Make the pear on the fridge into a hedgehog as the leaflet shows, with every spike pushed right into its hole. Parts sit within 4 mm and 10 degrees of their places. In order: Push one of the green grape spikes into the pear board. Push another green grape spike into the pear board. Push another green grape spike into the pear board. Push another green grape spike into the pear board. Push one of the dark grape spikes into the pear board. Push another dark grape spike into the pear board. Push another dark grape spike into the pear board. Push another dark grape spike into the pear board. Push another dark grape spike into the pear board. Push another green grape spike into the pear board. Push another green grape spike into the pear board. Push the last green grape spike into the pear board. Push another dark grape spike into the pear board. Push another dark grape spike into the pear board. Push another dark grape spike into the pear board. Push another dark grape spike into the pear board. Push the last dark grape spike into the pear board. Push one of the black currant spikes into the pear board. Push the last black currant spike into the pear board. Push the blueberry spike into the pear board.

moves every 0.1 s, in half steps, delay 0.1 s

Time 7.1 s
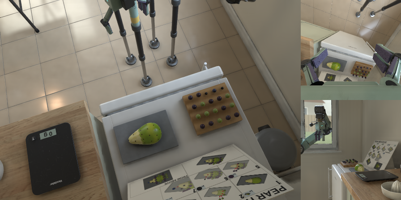C570 R472645370500600500580500559120e556617377

hold
B500499500
B499495500
B498491500
B497486500
B497481500
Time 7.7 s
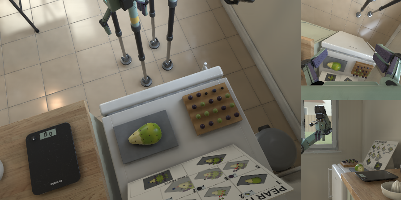C570 R471645370500600500580500559120e554617376

B496477500
B495473500
B494470500
B494466500
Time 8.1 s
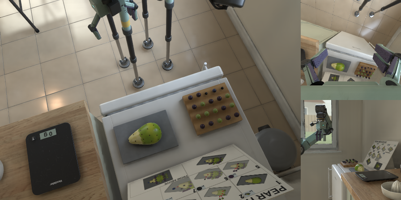C570 R462645365500600500581500559120e546617372

B493463499
B493460499
B493460500
B493459500
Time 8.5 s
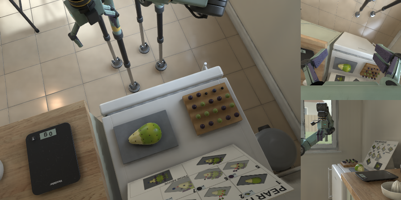C570 R447645358500600500581500559120e531617364

B492457500
B492457500
B492456500
B492457500
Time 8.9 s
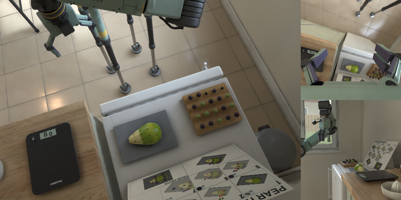C570 R430645350500600500581500559120e514617356

B492459499
B492461499
B493463500
B494465500
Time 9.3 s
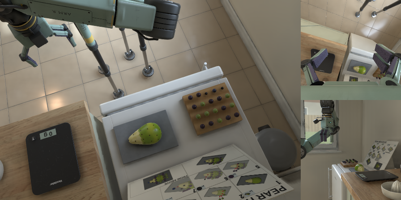C570 R413645342500600500581500559120e497617348

B495469500
B495471500
B495475500
B496480500
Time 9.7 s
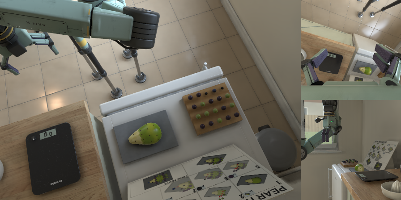C570 R401645336500600500581500559120e485617342

B497484500
B498489500
B499494500
hold
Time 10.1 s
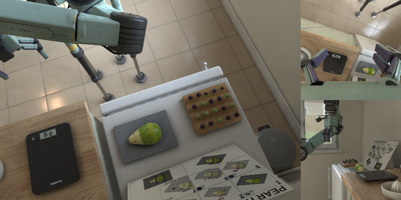C570 R394645333500600500581500559120e478617339

hold
hold
hold
R506502496500498500460
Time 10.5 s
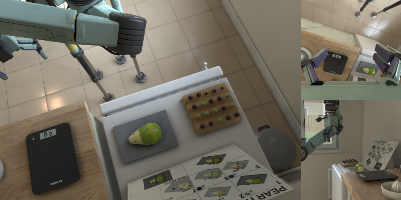C570 R394645332500600500581500559120e478617339

R518502495500494498460
R534506492500488496460
R551510488502484496460
R567518483502480496460
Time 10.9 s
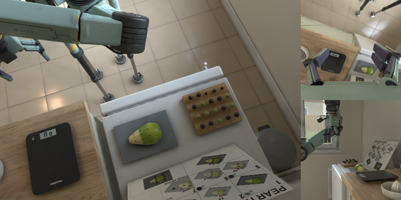C570 R398645331501600500578499563110e480618340

R579522480500478494460
R583520480500478492460
R585516480500478492460
R583516480500478492460
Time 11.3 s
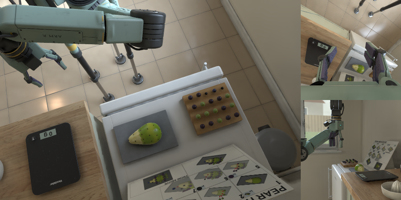C570 R414650327505600501567496574074e492623347

R583518478500478492460
R583520478500480492500e542514548
R583520480500480492500e539506556
R583522482500480494500e537502560
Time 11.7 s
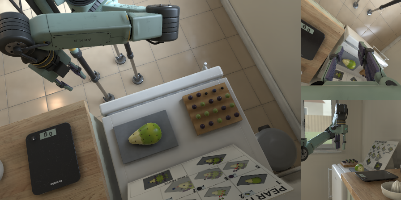C570 R432654323509600503554492584038e502628356

R585524482498480494500e533486574
R587524482498480492500
R585522482498480492500e522502553
R583520482498480492500e513486559
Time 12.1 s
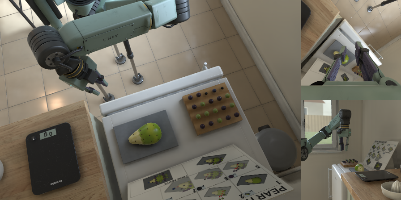C570 R451659319513599505540490591025e509627369

R583518482498482492500e509484555
R569512485496484494500
R559512489496486496500
R540510492498492496500
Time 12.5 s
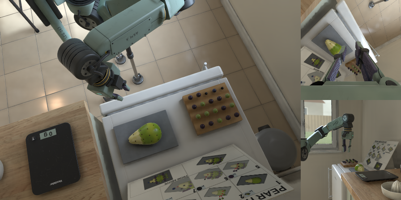C570 R468663315517598506526489596025e512626380

R524508497500494496500
R508504498
hold
hold
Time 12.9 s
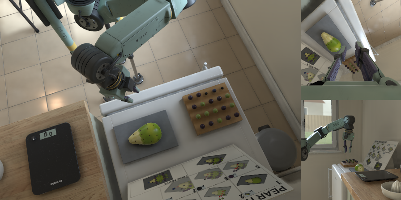C570 R474664314519598507521489597025e513627382

R506502498
R516504495498496500500
R532510494498492498500
R546514494498490496500
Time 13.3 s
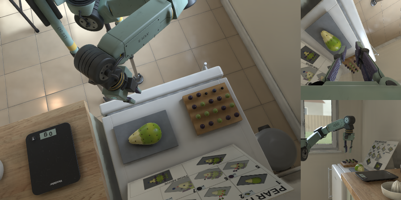C570 R476665314519598506519490598025e513628382

R560518491498486494500
R573522485498482494500
R579528484498482494500
R581532484496480492500
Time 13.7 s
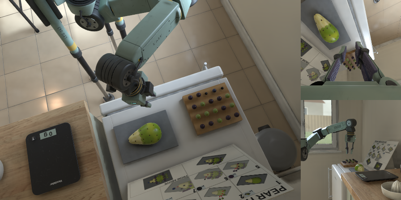C570 R490669311522597508508490599025e515630385

R581530488496480492500
R581528490496480492500
R583530488494480492500
R583534486494480492500
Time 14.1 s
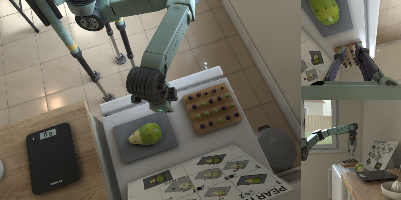C570 R508676309526596509492492599025e517633388

R579532486494480492500
R575528487494478490500
R563524487494480490500
R551522488494484492500
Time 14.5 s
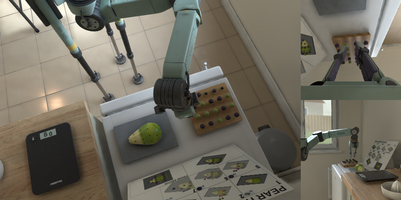C570 R525683306530595511476497597025e518637388

R532516492496490494500
R518510495498494496500
R506504498
hold
